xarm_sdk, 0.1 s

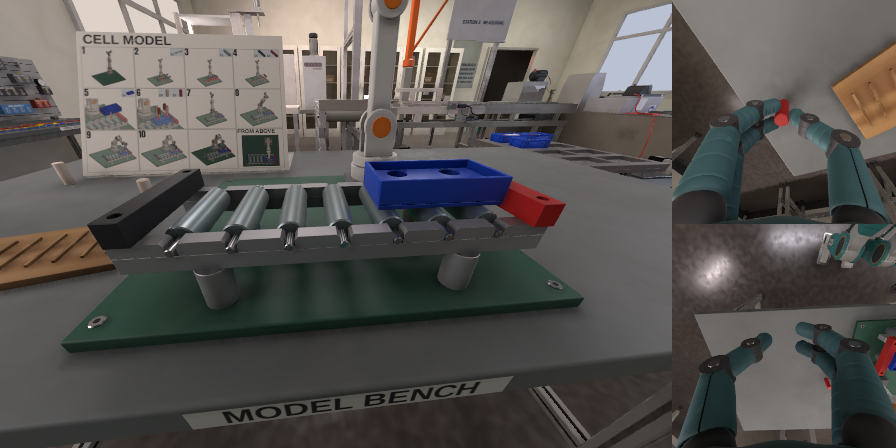R 300 -398 192, 0 0 -100, -16 99 0, 26, tips 0 -22 146, 12 21 147, -12 21 146. L 311 607 26, 2 6 -100, -34 -94 -6, 8, tips 0 13 145, 12 -11 147, -12 -12 147. Base. Head 3 30. Camera 188 5 139, 87 5 -50, 6 -100 0
right.set_servo_cartesian([300.4, -397.5, 191.6, 179.9, -0.1, -170.5])
right.set_gripper_position(172)
right.move_thumb(0.0, -22.0, 145.8)
right.move_index(11.5, 20.7, 146.6)
right.move_middle(-11.5, 20.5, 146.5)
left.set_servo_cartesian([310.6, 607.4, 26.4, -176.7, 0.2, -20.0])
left.set_gripper_position(54)
left.move_thumb(0.0, 13.4, 145.3)
left.move_index(11.5, -11.3, 146.5)
left.move_middle(-11.5, -11.9, 146.8)
base.move(0.0, 0.0, 0.0)
head.move(3.4, 29.9)

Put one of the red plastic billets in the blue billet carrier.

right.set_servo_cartesian([300.6, -397.5, 191.5, 179.9, -0.1, -170.5])
right.move_thumb(0.0, -22.0, 145.9)
right.move_index(11.5, 20.3, 146.6)
right.move_middle(-11.5, 20.1, 146.5)
left.set_servo_cartesian([310.8, 605.5, 30.9, -176.7, 0.2, -20.0])
left.set_gripper_position(0)
left.move_thumb(0.0, -2.8, 137.7)
left.move_index(11.5, 0.3, 140.9)
left.move_middle(-11.5, 0.7, 141.2)
head.move(3.4, 29.8)
